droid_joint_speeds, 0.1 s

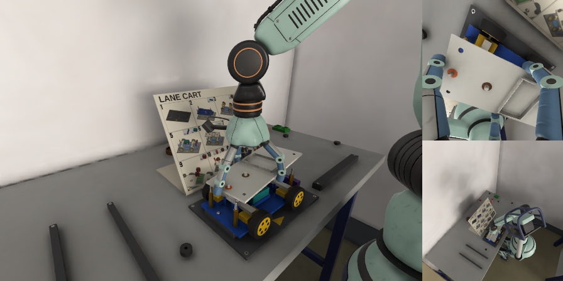R joints -33 -6 130 -12 50 131, 255 150 105, 0 -7 -100, 1 -100 7, 139, tips 0 -92 142, 57 34 148, -62 43 143. Torso joints 165. Base. Camera -20 488 360, 71 -60 -37, -64 -77 0

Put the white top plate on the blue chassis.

[0.03, 0.04, 0.02, -0.01, -0.07, -0.02, 0.12, 0.000, 0.000, 0.000, 0.000, 0.000, 0.000, 0.000, 0.000, 0.000, 0.000, 0.000, 0.000, 0.00]
